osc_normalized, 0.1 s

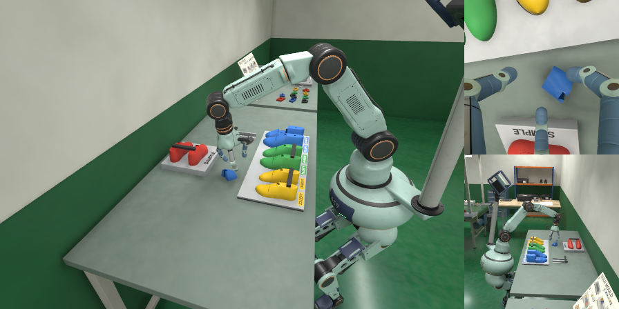R 453 -165 80, -26 -7 -96, 93 23 -27, 71, tips 0 -43 147, 38 22 147, -38 22 147. Base. Camera 695 571 598, -25 -81 -54, -95 30 -1

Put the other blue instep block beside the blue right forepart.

[0.020, -0.019, -0.020, 0.012, 0.009, 0.039, -0.01, 0.000, 0.000, 0.000, 0.000, 0.000, 0.000, 0.000, 0.000, 0.000, 0.000, 0.000, 0.000]
